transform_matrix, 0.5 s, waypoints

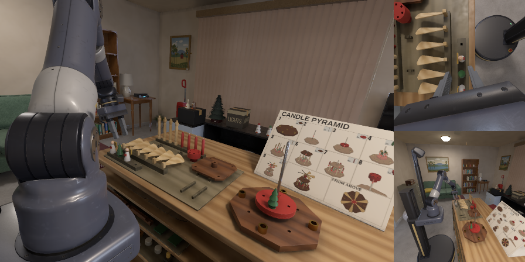R 383 334 1008, 9 -34 -94, -97 -26 0, 42. Base. Camera -52 -377 1287, 77 57 -30, 61 -79 7
matrix: 0.244 -0.965 0.094 0.383 -0.904 -0.262 -0.337 0.334 0.350 -0.003 -0.937 1.008; gripper: 0.042
base: 0.000 0.000 0.000

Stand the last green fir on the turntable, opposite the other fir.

matrix: 0.244 -0.965 0.096 0.383 -0.907 -0.262 -0.331 0.350 0.344 -0.006 -0.939 0.988
